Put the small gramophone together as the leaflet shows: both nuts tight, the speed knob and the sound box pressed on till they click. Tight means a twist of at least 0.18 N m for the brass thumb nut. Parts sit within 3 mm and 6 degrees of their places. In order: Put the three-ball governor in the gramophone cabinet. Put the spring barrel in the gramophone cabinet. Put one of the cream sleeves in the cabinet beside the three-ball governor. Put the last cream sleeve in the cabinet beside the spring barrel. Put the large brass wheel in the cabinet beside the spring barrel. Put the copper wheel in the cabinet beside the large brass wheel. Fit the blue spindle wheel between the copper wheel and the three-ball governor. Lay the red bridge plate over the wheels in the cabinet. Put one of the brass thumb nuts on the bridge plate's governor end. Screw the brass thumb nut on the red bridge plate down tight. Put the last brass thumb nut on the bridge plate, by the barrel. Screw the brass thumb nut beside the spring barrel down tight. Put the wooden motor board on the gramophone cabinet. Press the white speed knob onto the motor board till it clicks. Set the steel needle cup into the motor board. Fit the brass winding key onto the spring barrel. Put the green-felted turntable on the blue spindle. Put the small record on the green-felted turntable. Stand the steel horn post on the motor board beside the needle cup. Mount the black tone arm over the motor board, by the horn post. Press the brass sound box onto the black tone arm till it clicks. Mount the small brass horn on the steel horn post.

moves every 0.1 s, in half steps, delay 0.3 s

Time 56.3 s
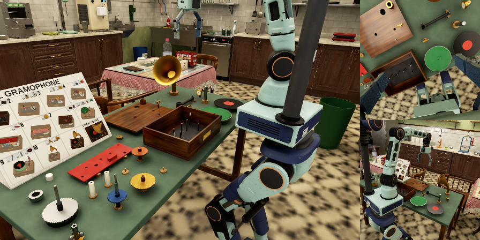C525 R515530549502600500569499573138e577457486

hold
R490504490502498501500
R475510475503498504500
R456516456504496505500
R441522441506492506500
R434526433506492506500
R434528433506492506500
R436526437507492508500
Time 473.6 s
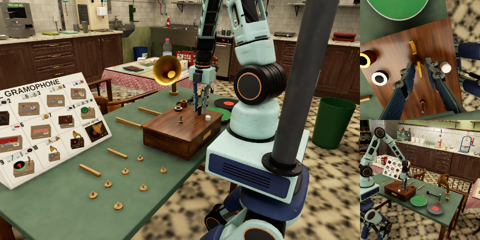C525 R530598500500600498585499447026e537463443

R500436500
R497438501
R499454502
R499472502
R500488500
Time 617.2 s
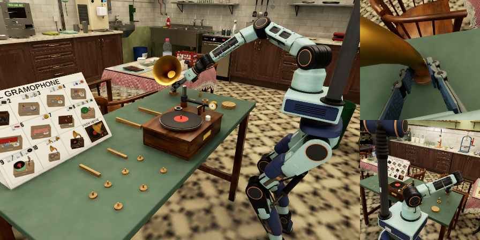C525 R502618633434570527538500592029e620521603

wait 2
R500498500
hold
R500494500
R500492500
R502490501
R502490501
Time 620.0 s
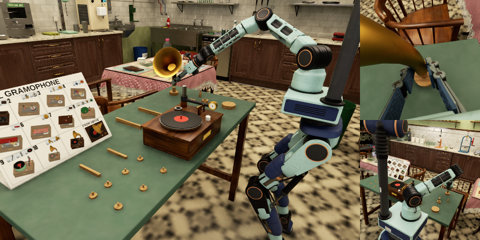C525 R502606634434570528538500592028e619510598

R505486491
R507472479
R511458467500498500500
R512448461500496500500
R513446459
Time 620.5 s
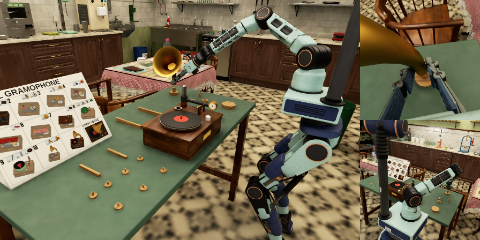C525 R502605633434570528538500592028e619508597

R510448456498496499500
R509454450
R510460447499496502500
R511466442499494502500
R510470439498494499500
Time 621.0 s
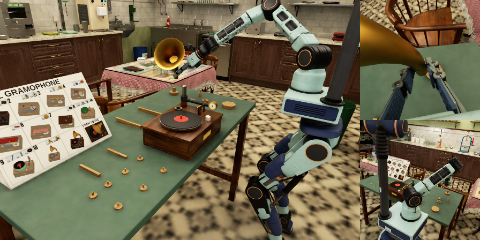C525 R505591623434570526536499593028e624495592

R507476436498494499500
R506478433500494500500
R509478437499496502500
R509476437497496501500
R509478437498494499500
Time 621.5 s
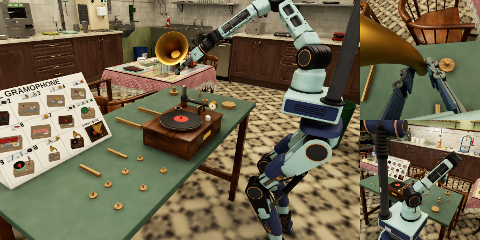C525 R507582607432570523532500595028e628486586

R510478435500494500500
R508478434500494500500
R507476436498494499500
R507476436498494499500
R507478436497494501500
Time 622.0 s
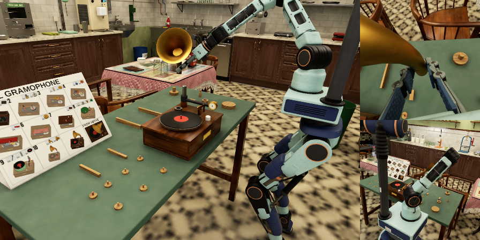C525 R509576589431570520527500596028e631480581

R506478438
R506480438500496500500
R508482434500494500500
R507482436497494501500
R508484434497494501500
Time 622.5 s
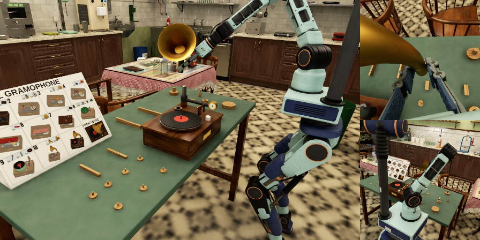C525 R511569571430570516523500597028e632473573

R507486431500494500500
R508490430500496500500
R507496431498496499500
R505500435498496499500
R504500434497494501500
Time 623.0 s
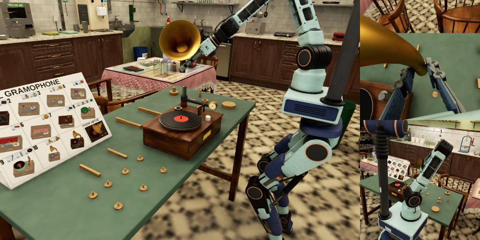C525 R513565553429570513518500598028e633468565

R505502432
R504506434500496500500
R503510438500496500500
R503516447
R503520470497498501500
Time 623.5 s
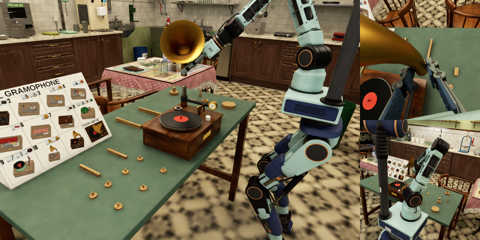C525 R515565534429570509514501599028e629467561

R501522489
R500514500
hold
hold
hold
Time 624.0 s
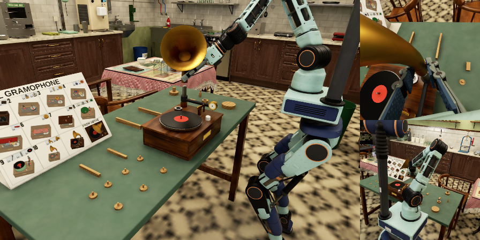C525 R515570523429570508512501599028e622470561

hold
R503500499500500500500
R503504499503500499500
R500506500
R500506500
R502504501
R502504501
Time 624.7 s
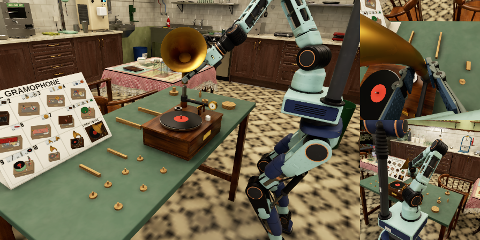C525 R516571523429570508512500599028e621471561

R500506500
R501506498
R500504500
R500504500
R500504500
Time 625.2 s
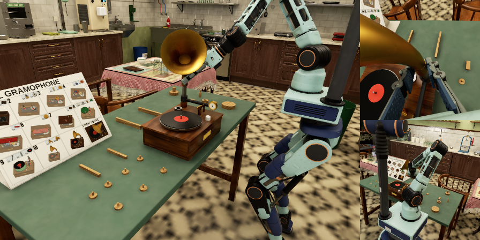C525 R515573523429570509512500599028e619472562

R500504500
R500504500
R502504501
R502504501
R500504500
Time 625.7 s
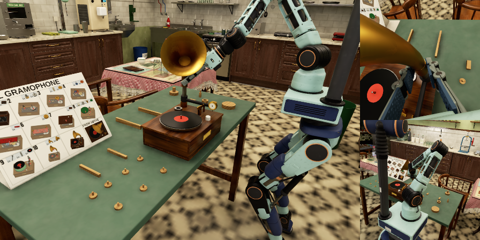C525 R515574523429570509512500599028e618473563

R500506500
R500508500
R500508500
R500508500
R500508500
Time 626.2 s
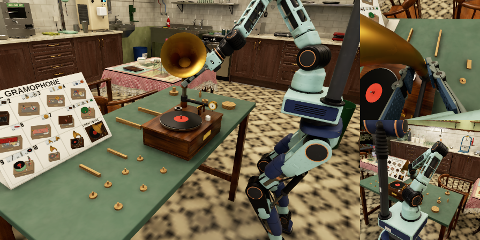C525 R515576523429570509512500599028e617474564

R502508501
R500508500
R500506500
R500506500
R503508499
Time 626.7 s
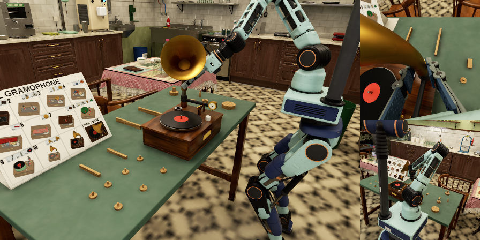C525 R515578523429570509512500599028e615476565

R501510498
R500508500
R500506500
R502506501
R500506500
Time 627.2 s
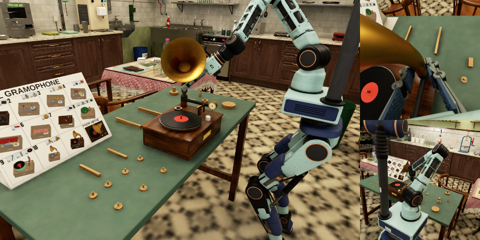C525 R516581523429570508512500599028e613478566

hold
R500504500
R500506500
R500500500
hold
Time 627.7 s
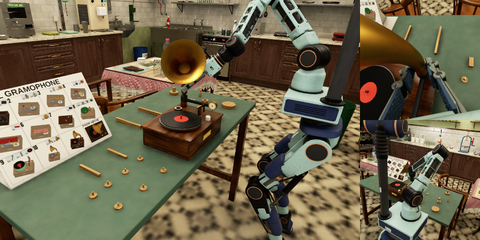C525 R515582523429570509512500599028e612479567

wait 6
R500502500
hold
R501504498
hold
hold
R500506500
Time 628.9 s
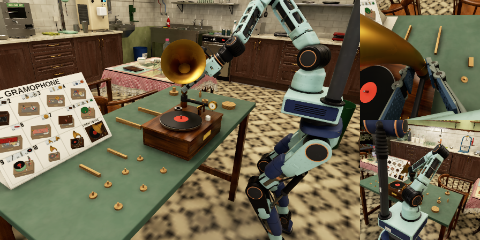C525 R516582523429570509512500599028e612479567

hold
R500508500498500499500
hold
R499508502
R499510502
hold
R500500500500500500500
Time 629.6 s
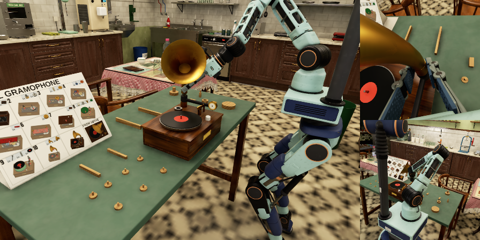C525 R516582523429569509512500599028e612479568

R500500500498500499500
hold
hold
R498500499500500500500
hold
R500502500500500500518
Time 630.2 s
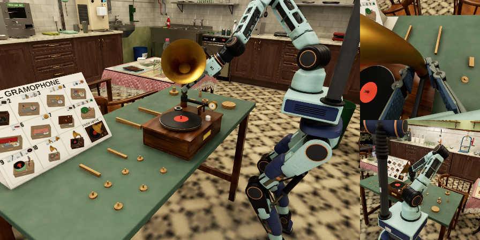C525 R516582523429570508512501599028e612479568

hold
hold
hold
hold
hold
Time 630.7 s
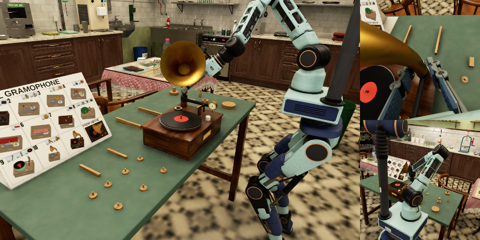C525 R516582523429570508512500599040e612479568

R512490499
R523480499
R531470496
R536464496
R540460497
R539460496
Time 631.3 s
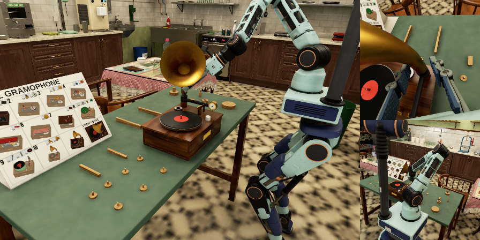C525 R518580523429570508512501599047e615477567

R528472494
R515484497
R507494499
hold
hold
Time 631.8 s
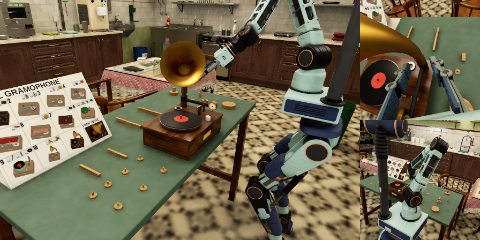C525 R528570522429570508512500599047e630466559

hold
R515492506501498498500
R532484512502494496500
R547482518500490496500e572482493
R551482523500488496500e579498526
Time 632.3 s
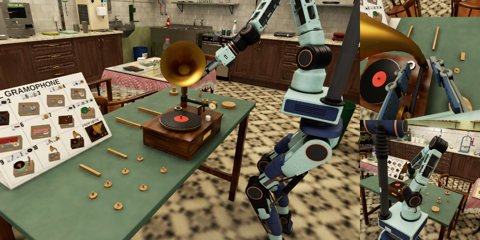C525 R529569522429570508512500599047e631465558

R556482530501486494513e585520561
R563484538501480494500
R566484547501476494538
R563486547501476494500
R560488548501476494540
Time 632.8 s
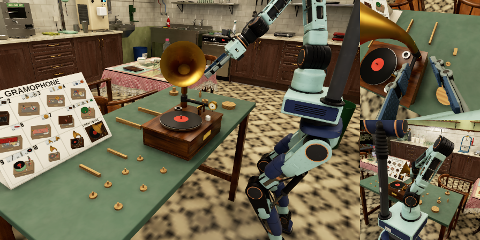C525 R543564528432573501500499600051e651463561

R564488550499476493530
R558490540499478493540
R540494526500484496528
R518498512500492496500
R507500504
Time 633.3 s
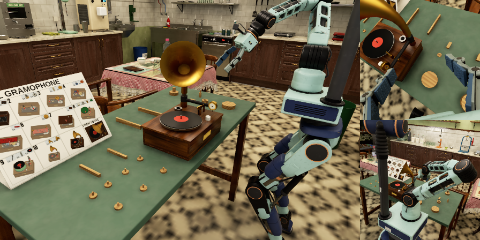C525 R561560542437576487478499598117e680486586

hold
R500502500
hold
hold
hold
hold
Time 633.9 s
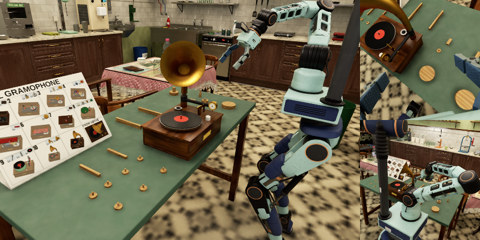C525 R565559544439578483473499596138e687497593

hold
hold
hold
hold
hold
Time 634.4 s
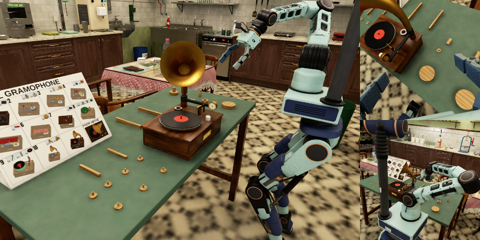C525 R565559544439578483473499596138e687497593

hold
hold
hold
hold
hold
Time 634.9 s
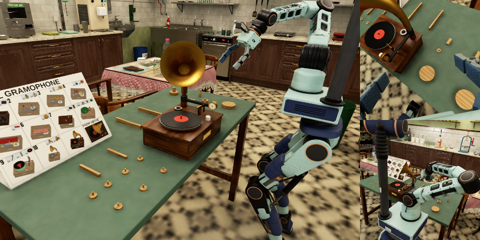C525 R565559544439578483473499596138e687497593

done
